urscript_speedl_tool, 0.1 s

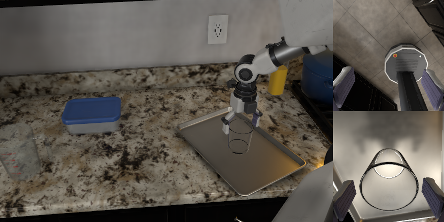R 223 647 825, 0 100 0, 95 0 32, 96. L -385 492 312, 0 100 0, 66 0 75, 96. Camera 733, -2 57 82, 100 3 0

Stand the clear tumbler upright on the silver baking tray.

speedl(in_tool([-0.008, -0.005, -0.135, 0.00, 0.00, 0.00]), a=5) # right
rq_move(1) # right
speedl(in_tool([0.000, 0.000, 0.000, 0.00, 0.00, 0.00]), a=5) # left
rq_move(0) # left
